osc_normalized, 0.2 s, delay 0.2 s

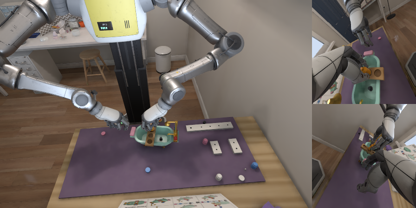R 445 -36 121, -1 0 -100, 20 98 0, 57, tips 13 14 134, 26 87 136, 7 87 135, -11 44 71. L 473 137 135, 0 -1 -100, -34 94 -1, 16, tips 16 -34 134, 26 -66 135, 7 -67 136, -11 -47 60. Base. Camera 947 163 780, -69 1 -72, 6 100 -5

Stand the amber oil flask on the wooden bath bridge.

[0.000, 0.000, 0.000, 0.000, 0.000, 0.000, -0.10, 0.000, 0.000, 0.000, 0.000, 0.000, 0.000, 0.000, 0.000, 0.000, 0.000, 0.000, 0.000, 0.005, -0.001, -0.006, 0.000, 0.000, 0.000, 0.97, 0.000, 0.000, 0.000, 0.000, 0.000, 0.000, 0.000, 0.000, 0.000, 0.000, 0.000, 0.000, 0.000, 0.000, 0.000]
